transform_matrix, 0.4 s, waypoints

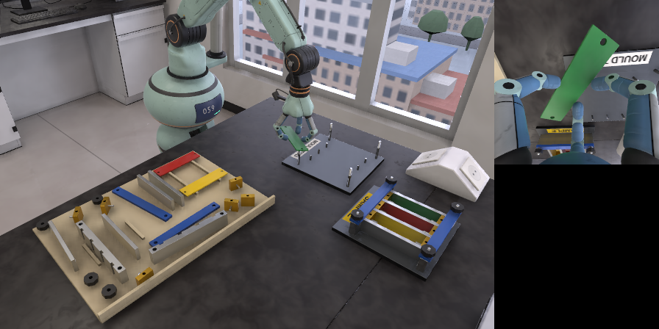R 567 -68 105, 1 0 -100, 55 84 0, 47, tips 0 -34 136, 25 17 136, -25 17 135. Base. Camera 1137 -943 733, -54 61 -58, 75 66 0
matrix: -0.836 0.549 0.008 0.567 0.549 0.836 -0.003 -0.068 -0.008 0.002 -1.000 0.105; gripper: 0.047; thumb: 0.000 -0.034 0.136; index: 0.025 0.017 0.136; middle: -0.025 0.017 0.135
base: 0.000 0.000 0.000

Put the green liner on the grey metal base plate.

matrix: -0.993 0.118 0.014 0.651 0.118 0.993 0.011 0.051 -0.013 0.013 -1.000 0.103; gripper: 0.032; thumb: 0.000 -0.030 0.135; index: 0.024 0.014 0.134; middle: -0.024 0.014 0.133
